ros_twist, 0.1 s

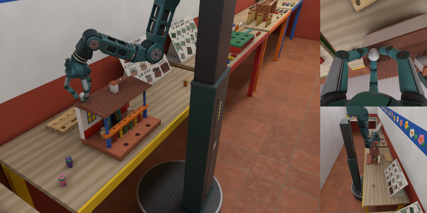R 329 332 239, 0 -1 -100, -81 -59 0, 32, tips 0 -24 152, 21 12 152, -21 12 153. Base. Camera -396 1035 774, 39 -76 -53, -89 -46 0

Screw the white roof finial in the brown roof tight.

twist: {linear: {x: 0.000, y: 0.000, z: 0.000}, angular: {x: 0.02, y: 0.00, z: 0.01}}
gripper: {position: 0.032}
thumb: {thumb_x: 0.000, thumb_y: 0.000, thumb_z: 0.000}
index: {index_x: 0.000, index_y: 0.000, index_z: 0.000}
middle: {middle_x: 0.000, middle_y: 0.000, middle_z: 0.000}
cmd_vel: {linear: {x: 0.000, y: 0.000}, angular: {z: 0.00}}
